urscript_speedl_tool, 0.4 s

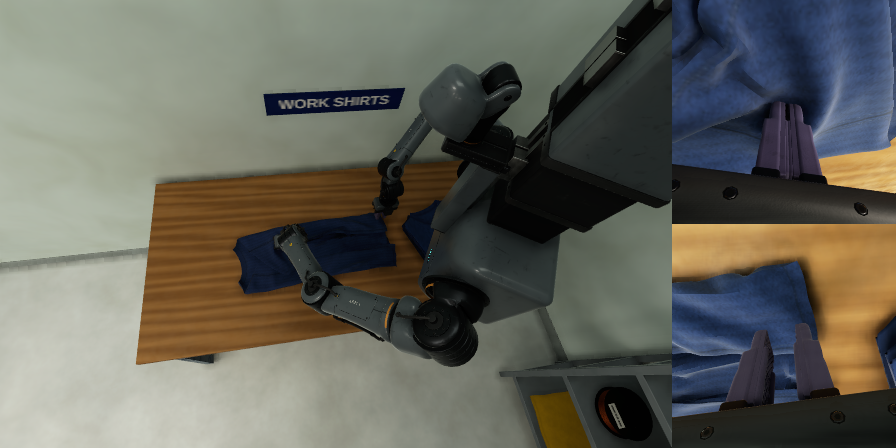R 286 1188 637, -1 100 0, 97 1 25, 21. L -138 1249 506, -35 92 17, -92 -31 -24, 2. Base. Camera 1271, 7 89 44, 100 -8 0

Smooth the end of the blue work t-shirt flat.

speedl(in_tool([-0.048, -0.031, -0.097, 0.00, -0.01, 0.00]), a=5) # right
rq_move(162) # right
speedl(in_tool([0.000, 0.000, 0.000, 0.00, 0.00, 0.00]), a=5) # left
rq_move(239) # left
set_base([0.000, 0.000, 0.000])
